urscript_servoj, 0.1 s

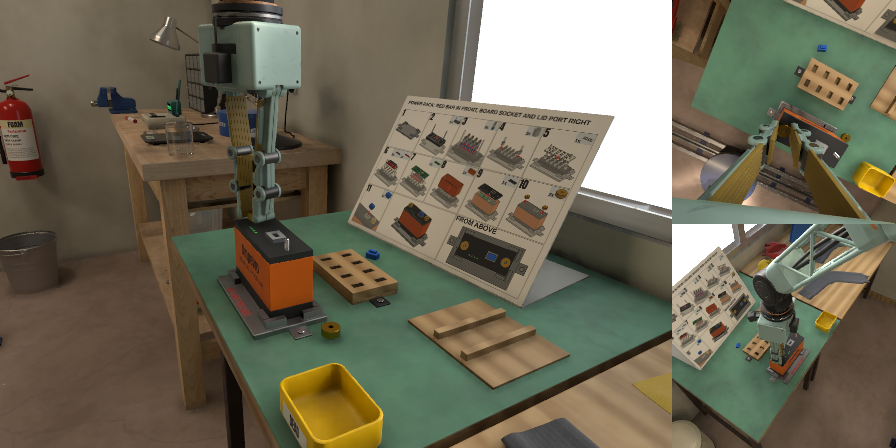R joints 9 43 99 0 38 151, 818 -130 130, 0 0 -100, 33 -94 0, 23. Torso joints 155. Camera 620 -735 325, 46 82 -34, 88 -48 2
servoj([0.1639, 0.7448, 1.7309, 0.0012, 0.6671, 2.6423])
rq_move(222)
set_torso([0.155])

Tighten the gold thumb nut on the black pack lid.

servoj([0.1639, 0.7434, 1.7313, 0.0016, 0.6678, 2.8339])
rq_move(230)
